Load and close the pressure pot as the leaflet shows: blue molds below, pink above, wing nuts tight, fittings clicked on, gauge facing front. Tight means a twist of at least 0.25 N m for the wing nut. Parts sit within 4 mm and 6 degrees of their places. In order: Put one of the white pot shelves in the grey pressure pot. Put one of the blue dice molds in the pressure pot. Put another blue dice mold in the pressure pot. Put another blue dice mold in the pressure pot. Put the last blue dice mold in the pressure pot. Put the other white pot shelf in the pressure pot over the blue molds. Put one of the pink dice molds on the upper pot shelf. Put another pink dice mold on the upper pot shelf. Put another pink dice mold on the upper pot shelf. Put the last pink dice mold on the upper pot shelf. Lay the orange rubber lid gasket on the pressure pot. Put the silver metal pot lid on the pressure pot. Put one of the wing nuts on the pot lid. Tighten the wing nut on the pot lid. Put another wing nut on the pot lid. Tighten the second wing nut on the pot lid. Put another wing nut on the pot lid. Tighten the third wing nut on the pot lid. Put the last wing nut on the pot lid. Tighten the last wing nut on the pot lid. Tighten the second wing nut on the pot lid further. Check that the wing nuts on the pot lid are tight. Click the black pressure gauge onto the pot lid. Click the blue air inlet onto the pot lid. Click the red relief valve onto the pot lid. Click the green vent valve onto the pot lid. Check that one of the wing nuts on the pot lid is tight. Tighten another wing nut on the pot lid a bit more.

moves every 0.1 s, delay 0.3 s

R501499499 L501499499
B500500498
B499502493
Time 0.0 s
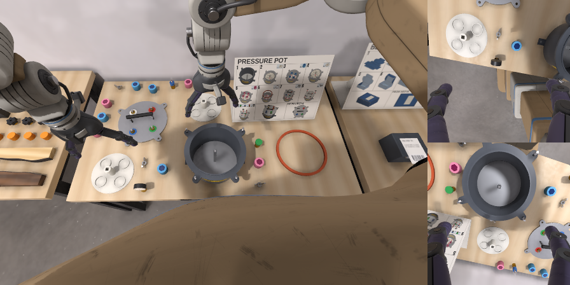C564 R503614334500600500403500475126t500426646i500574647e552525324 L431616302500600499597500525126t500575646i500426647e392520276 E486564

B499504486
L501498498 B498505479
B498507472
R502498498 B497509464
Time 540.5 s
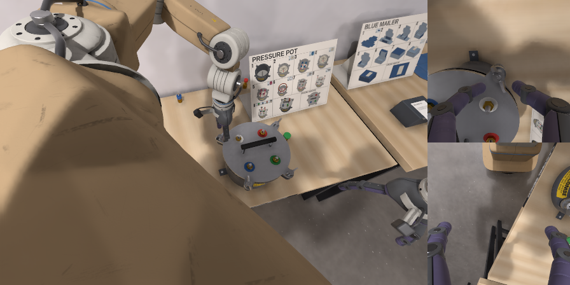C560 R596615270500600500443500582126t500426646i500574647e605533220 L510638341501600500472500596035t500527646i500475646e470544365 E555560

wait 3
L501499499
L502499499
L502499499
hold
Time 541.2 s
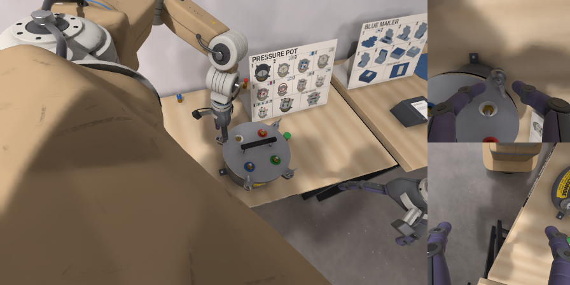C560 R596615270500600500443500582126t500426646i500574647e605533220 L510639341500600500472500596035t500526646i500475646e470544365 E555560

hold
Lt500499500
L499500499500502499500t500495500i500504501
L499503499500504499500
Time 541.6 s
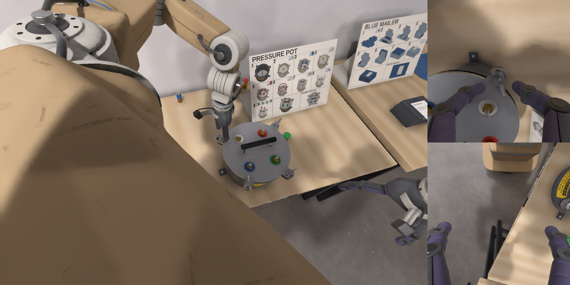C560 R596615270500600500443500582126t500426646i500574647e605533220 L510639341500600500472500596035t500526646i500475646e470545365 E555560

L498506499500508500500t500495500i500504500
L499507498500513500500t500498500
L500505498500519500500t500493498i500511497
L499503498500523500500t500498500i500504500
L499501498501526500500t500492498i500511497
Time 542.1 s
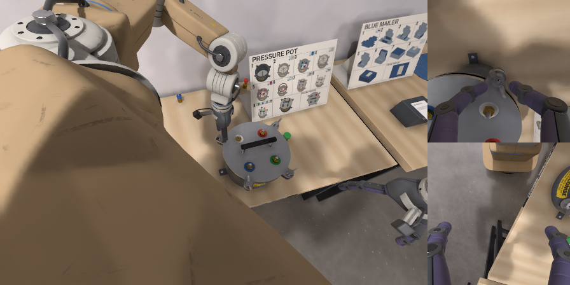C560 R596615270500600500443500582126t500426646i500574647e605533220 L510641341501600500478500598027t500522646i500478647e470546365 E555560

L500500498501527500500t500501501i500499501e504497500
L500499498500525500500t500502501i500497501e504496500
L500499499500523500500t500503501
L500499499500519500500t500502501i500497501
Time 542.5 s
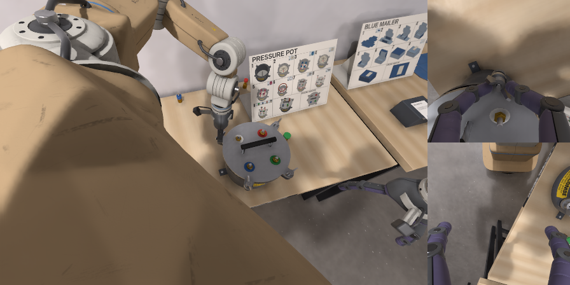C560 R596615270500600500443500582126t500426646i500574647e605533220 L510643341501600500516500599014t500516645i500485645e471546364 E555560

L500499498500513500500
L500499498500507500500t500501500
hold
hold
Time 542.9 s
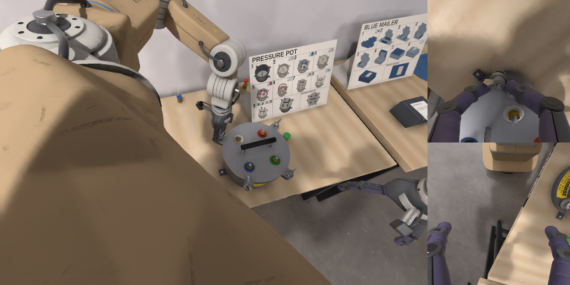C560 R596616270500600500443500582126t500426646i500574647e605534220 L510644341501600500545500589021t500519646i500481647e471546364 E555560

hold
L500499498500506500500
L500499498501509500500t500499500i500501500
L500499498501507500500
hold
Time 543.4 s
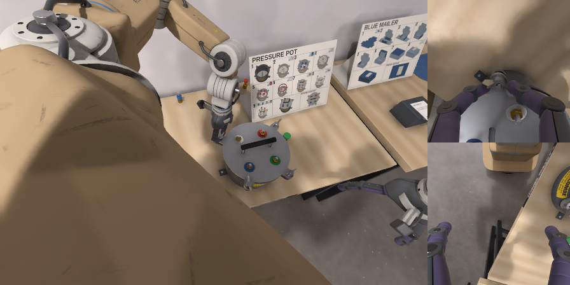C560 R596616270500600500443500582126t500426646i500574647e605534220 L510644341501600499548500588022t500519646i500481647e471546364 E555560

hold
L500499498500506499500
L500499498500510499500i500502500
L500499498500511500500t500498500
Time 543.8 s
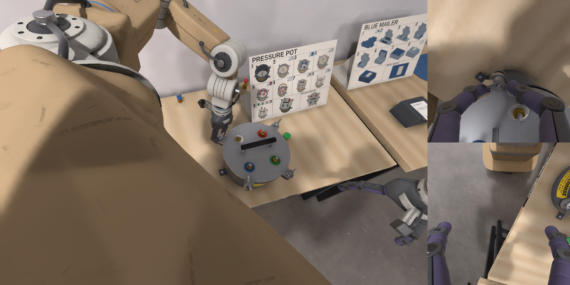C560 R596616270500600500443500582126t500426646i500574647e605534220 L510644341500600500554500584022t500519646i500481647e472546364 E555560

L500499498500511500500
L500499498500508500500t500498499
Lt500498499
Li500503500
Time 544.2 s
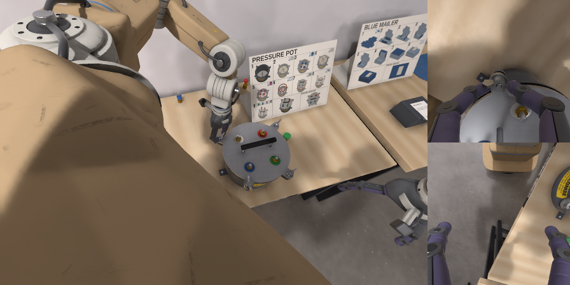C560 R596616270500600500443500582126t500426646i500574647e605534220 L510644341501600500561500579022t500520646i500481647e471546364 E555560

Lt500497499
L500499498500503500500i500503499
L500499498500506500500i500503499
L499499498501510500500
L499499498501512500500i500504499
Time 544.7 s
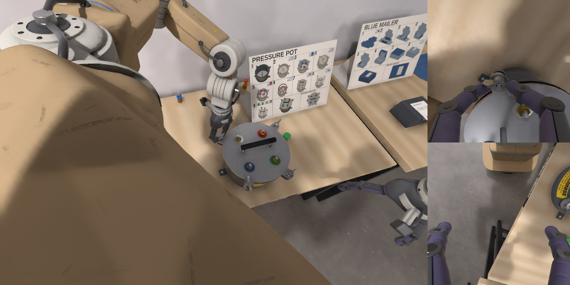C560 R596616269500600500443500582126t500426646i500574647e605534220 L510644341501600499565500576022t500520646i500481647e471546364 E555560

L500499498500511500500t500496499
L500499499500508500500
hold
Lt500496499
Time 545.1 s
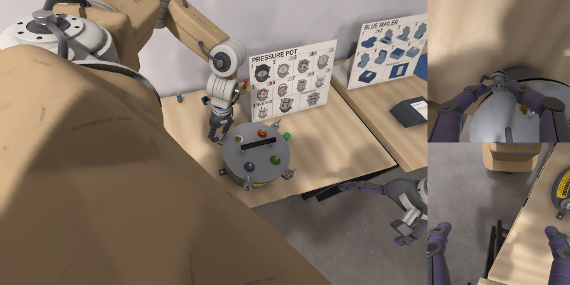C560 R596616270500600500443500582126t500426646i500574647e605534220 L510644341501600500574500568022t500520646i500481647e471546364 E555560

Li500505499
Lt500496499
L499499498500506500500i500506499
L499498498500510500500
L500498498500512500500
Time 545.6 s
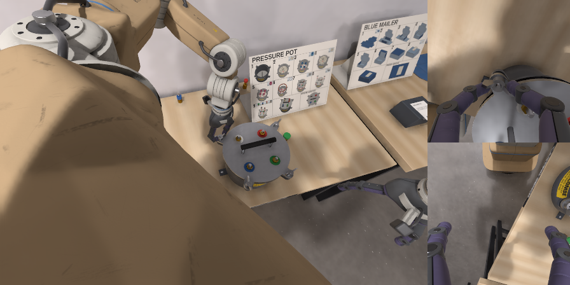C560 R596616270500600500443500582126t500426646i500574647e605534220 L510644341501600500575500567022t500519646i500480647e471546365 E555560

L500499498500511500500t500495498i500506498
L500499498501508500500
Li500507498
Lt500494498
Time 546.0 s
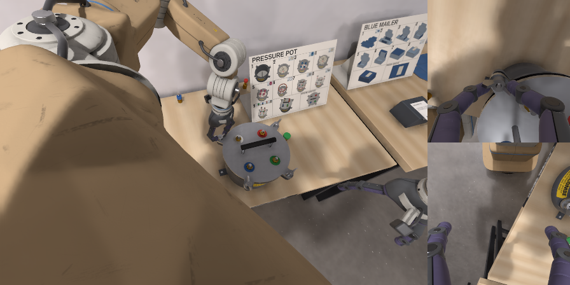C560 R596616270500600500443500582126t500426646i500574647e605534220 L510644341500600499582500557022t500520646i500481647e471546364 E555560

Li500507498
Lt500501498i500501498
Lt500512499i500490499
Lt500514499i500487499
Lt500514500i500485500
L499498499i500489499
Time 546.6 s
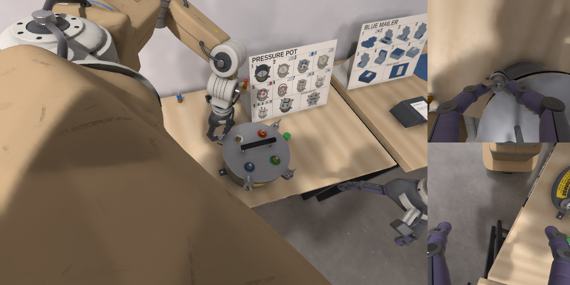C560 R596616270500600500443500582126t500426646i500574647e605534220 L510644341500600500583500556023t500520645i500481646e472546364 E555560

Lt500501501i500496501
Li500500501
hold
hold
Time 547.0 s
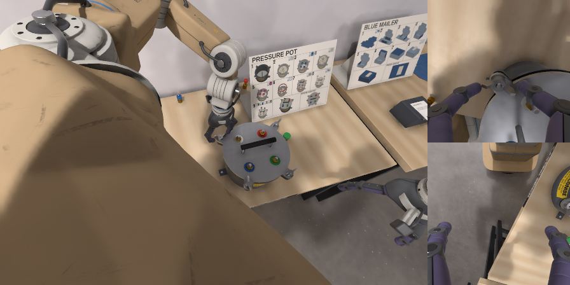C560 R596616270500600500443500582126t500426646i500574647e605534220 L510644341500600500584500554053t500535645i500466645e471546364 E555560

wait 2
R500497498 L500496498
R500490498e499493501 L500490498e496499500
R499482498e499484501 L500482499e492497499
R499476498e499477502 L499476499500500500500e492492498
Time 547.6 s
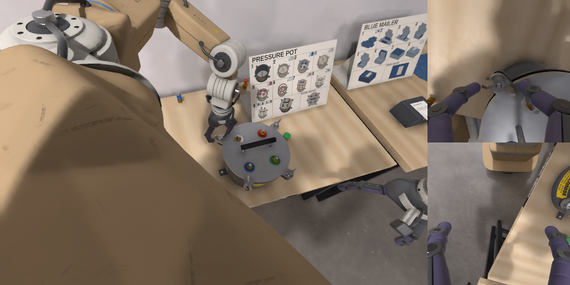C560 R596615270500600500443500582126t500426646i500574647e605534220 L510644341500600500584500554051t500534646i500467647e472545364 E555560

R499472498e499475502 L499472498e494489498
R499472498e499476502 L500472498e495487498
R500475498e499477502 L500475499500500500500e497487498
R500477498e499478502 L500477499e497488498
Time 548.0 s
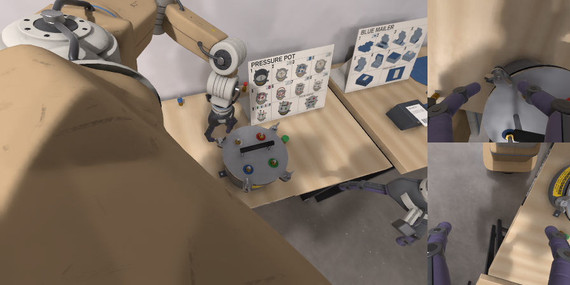C560 R596614269500600500443500582126t500426646i500574647e605533220 L510642341501600500584500554051t500534646i500467647e468551364 E555560

R499481498e499481502 L500480498e497491497
R499487498e498485502 L499486498e498495496
Le499500497
hold
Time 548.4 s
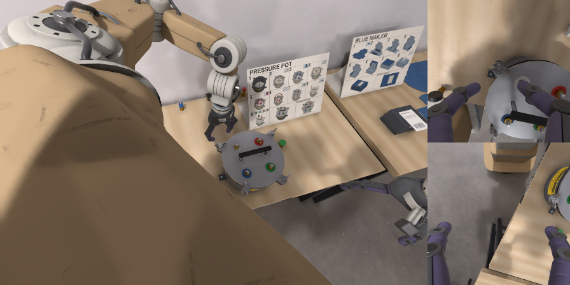C560 R596614269500600500443500582126t500426646i500574647e605533220 L510642341501600499584500554051t500534646i500467647e466555363 E555560

L500499499
hold
hold
L501498495500495500500t500495500i500505500
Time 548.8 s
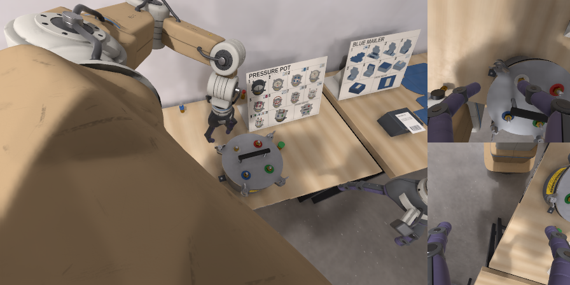C560 R596615270500600500443500582126t500426646i500574647e605534220 L510644341501600499584500554051t500534646i500467647e466558362 E555560

L503499490500488500500e510497501
L507501485500480500500t500495500i500505500e518493501
L510502481500474500500t500497499i500505499e524492500
L511502476500467500500t500488497i500517495e531491499
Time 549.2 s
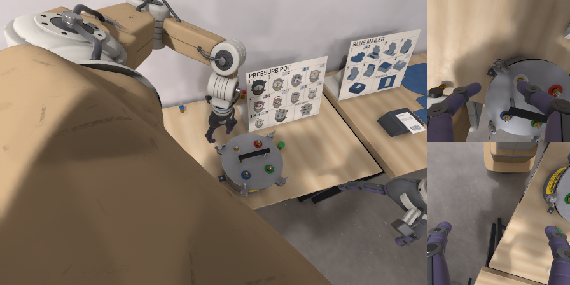C560 R596615269500600500443500582126t500426646i500574647e605533220 L511644339501600499579500561044t500530646i500470647e467557362 E555560

L512503473500461500500t500496499i500506499e533495497
L513504471500456500500t500490497i500514496e536498493
L514504470500454500500t500505502i500492503e534503490
L514504469500454500500e533506487
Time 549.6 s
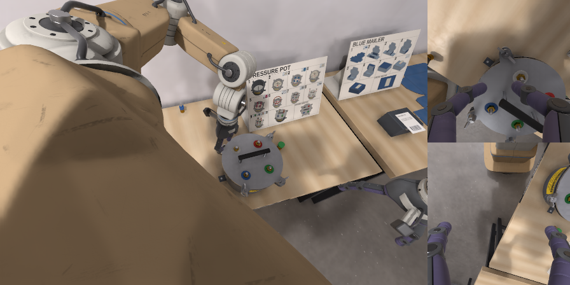C560 R596615269500600500443500582126t500426646i500574647e605533220 L516646330501600500542500591023t500522644i500481644e479554362 E555560

L514505468499454500500i500490503e534506484
L515505468499454500500e534505483
L515504468500454500500e534504481
L515503470500456500500e529506479
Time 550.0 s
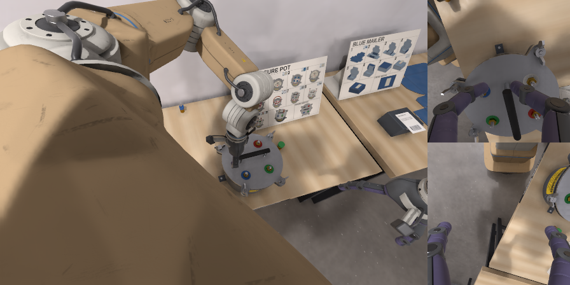C560 R596615270500600500443500582126t500426646i500574647e605534220 L521648319501600500484500599032t500525646i500476646e491556358 E555560

L514504472500460500500e526503480
L511508475500467500500e521505481
L509512480500475500500e514511484
L506514484500482499500e508514487
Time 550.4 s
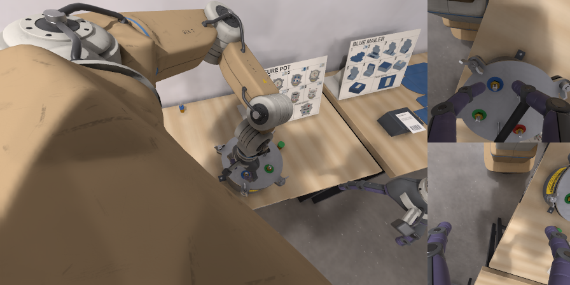C560 R596615270500600500443500582126t500426646i500574647e604534220 L528651305500600501422500563036t500526646i500474647e507558347 E555560

L505514487500487499500
L504511490500491499500
L503509493500493500500
L501504495500496500500
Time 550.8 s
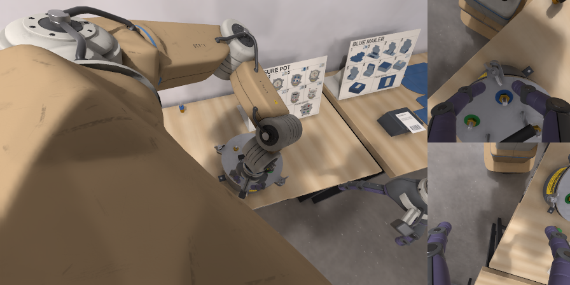C560 R596615270500600500443500582126t500426646i500574647e604533220 L532657299500600501407500537036t500526646i500474647e512563341 E555560

hold
L499499499
hold
Lt500495500i500505500
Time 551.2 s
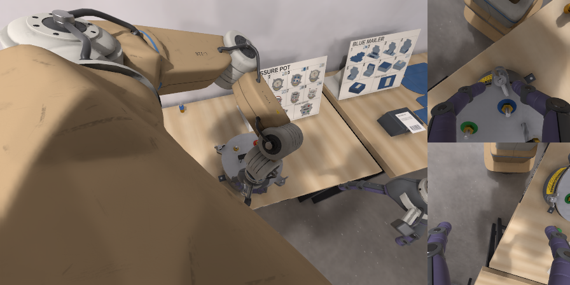C560 R596615270500600500443500582126t500426646i500574647e604533220 L533660297500600501405500530036t500526646i500474647e513566339 E555560

L499501499500502500500
L498503499500504500500t500495500i500505500
L498505499500508500500t500499500i500501500
L498506500500513500500t500492498i500511497
L498504500500518500500t500498500i500503500
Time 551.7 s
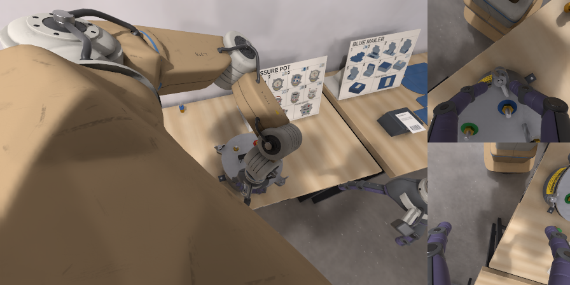C560 R596615270500600500443500582126t500426646i500574647e604533220 L533661297500600501406500533027t500521646i500478647e513566339 E555560

L498503499500521500500t500493498i500511497
L499501499500524500500t500502501i500498501
L500499499500525500500
L499499500500523500500i500495502e505492500
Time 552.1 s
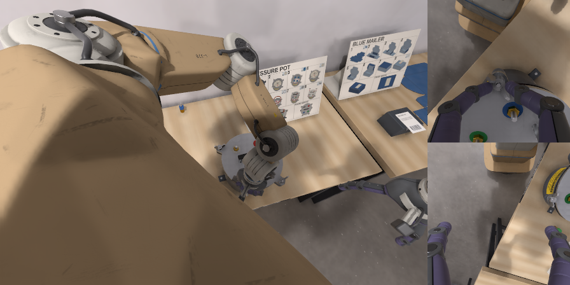C560 R596615270500600500443500582126t500426646i500574647e604533220 L532663297500600501414500552017t500517645i500484646e513567338 E555560

L499499499500521499500
L499499499500517500500t500501500
L499498500500511500500
L499499500500507500500
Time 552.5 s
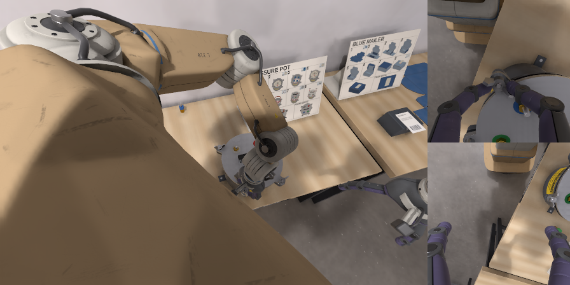C560 R596615270500600500443500582126t500426646i500574647e604533220 L532664297500600501438500578020t500519646i500482647e514565338 E555560

Lt500499500
hold
Lt500498500i500502499
hold
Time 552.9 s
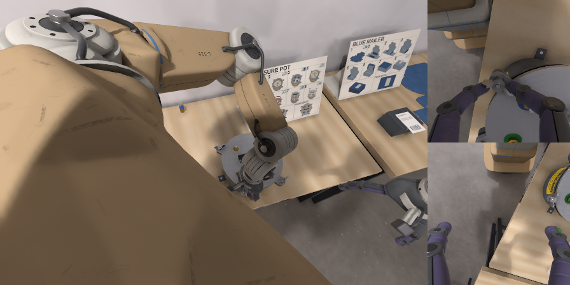C560 R596615270500600500443500582126t500426646i500574647e604533220 L532664297501600500449500586024t500520646i500480647e515564338 E555560

Lt500505500i500496499
Lt500515499i500486499
Lt500518499i500484499
L499498498t500515499i500485499
Lt500503500i500495500
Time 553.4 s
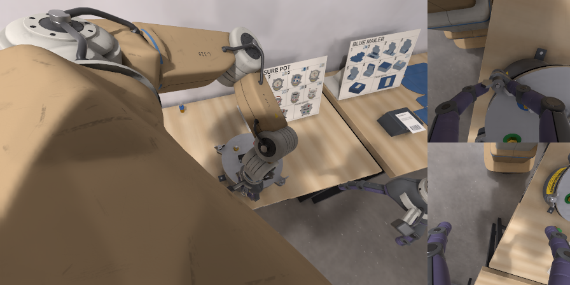C560 R596615270500600500443500582126t500426646i500574647e604533220 L532664297501600500449500586032t500525646i500476646e515564338 E555560

Lt500497500i500501500
Li500504501
hold
hold
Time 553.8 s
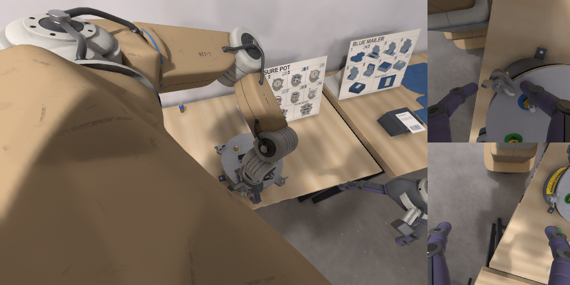C560 R596615270500600500443500582126t500426646i500574647e604533220 L532664297501600500450500587055t500536646i500464646e515564338 E555560

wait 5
L499499500
hold
hold
hold
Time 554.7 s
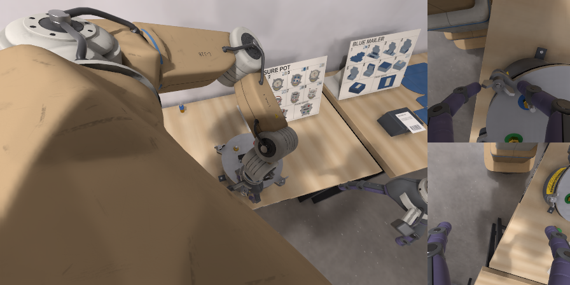C560 R596615270500600500443500582126t500426646i500574647e604533220 L532664297501600500450500587050t500534646i500467647e515564338 E555560

L499494499
L498488499
L494482498
L488480496500501500500
L476485493500503500500
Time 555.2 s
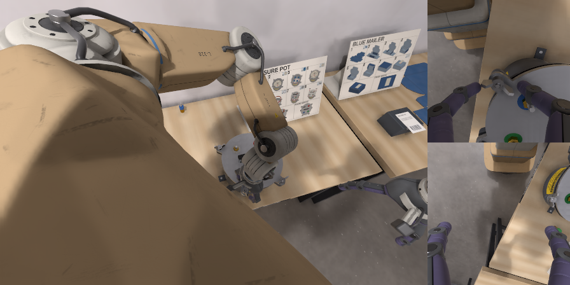C560 R596615270500600500443500582126t500426646i500574647e604533220 L532662297501600500450500587050t500534646i500467647e515562339 E555560

L466494491500504500500
L461505489500505500500e495511499
L460513488501505501500e494517496
L460518488500504501500e490523495
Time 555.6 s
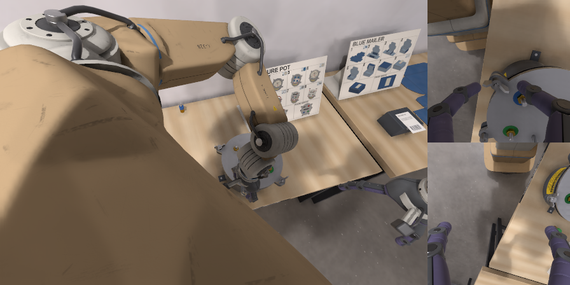C560 R596615270500600500443500582126t500426646i500574647e604533220 L525656295501600500453501588050t500534646i500467647e513561341 E555560

L460519488500504500500e485526497
L461520488500504500500e476532498
L463520488500504500500e468534499
L463521489500504500500e464532500
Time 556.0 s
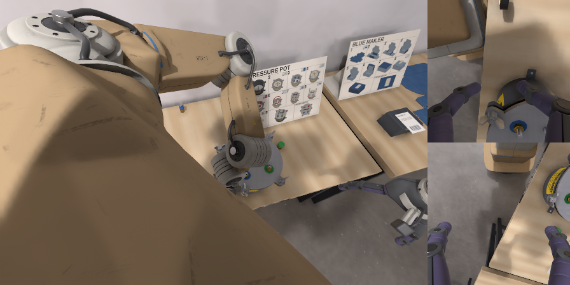C560 R596615270500600500443500582126t500426646i500574647e604534220 L510661291501600500458500591050t500534646i500467647e511568339 E555560

L464521489500504500500e461527501
L470520490500503499500e461521502
L474519491500502499500e462516502
L480518493e470511502
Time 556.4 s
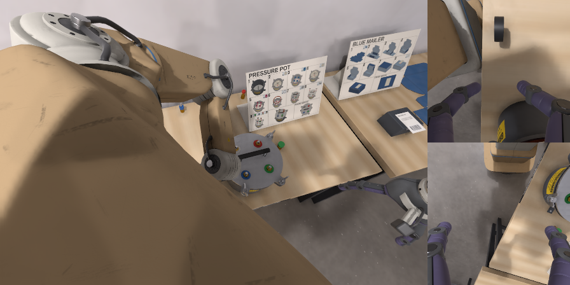C560 R596615270500600500443500582126t500426646i500574647e605533220 L492672286500600500464500593050t500534646i500467647e495585338 E555560

L486517494500501500500e479507500
L489516494e484505499
L490515494e487504498
L491512495e491504498
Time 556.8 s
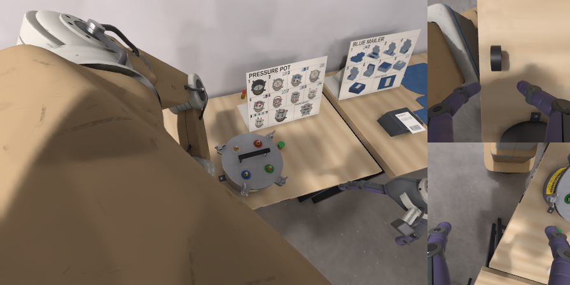C560 R596615270500600500443500582126t500426646i500574647e605533220 L482681283500600501467499594050t500534646i500467647e482591338 E555560

L493508496e494503499
L496503497e497501500
Le500499501
L499499499
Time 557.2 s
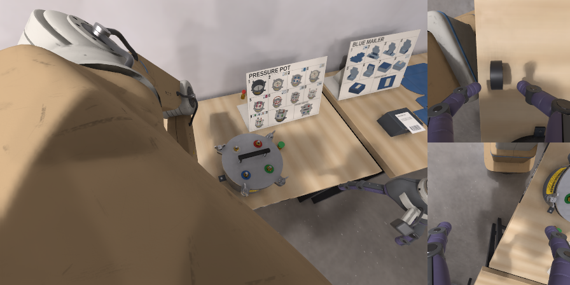C560 R596615270500600500443500582126t500426646i500574647e605534220 L478688281500600501467499595050t500534646i500467647e477593336 E555560

hold
hold
L500500499500501499500t500496501i500505500
L500500499501501498500e497500501
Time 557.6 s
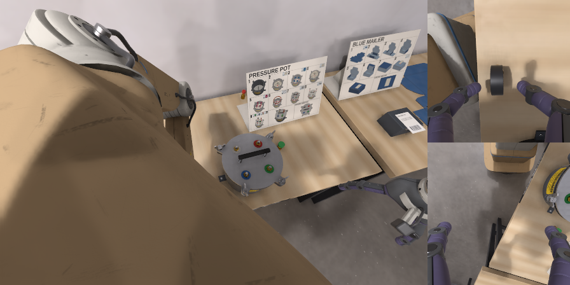C560 R596615270500600500443500582126t500426646i500574647e605534220 L477688281500600500467500595050t500534646i500467647e477593336 E555560

L500501498501500497500t500496500i500505500e495501500
L498502498501500496500t500495500i500505500e498501500
L498503499501500495500t500492498i500511497e501501499
L499502499501500495500t500496500i500503500e502501498
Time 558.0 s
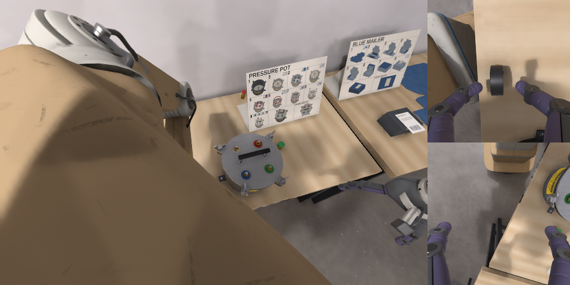C560 R596615270500600500443500582126t500426646i500574647e605534220 L477689281502600501468500595044t500531646i500471647e477594336 E555560

L499502498502500496500t500492498i500512497e503502496
L499502498502500496500t500501501i500497501e504503495
L498503499501500495500e502503495
L499503499501500495500e499503495
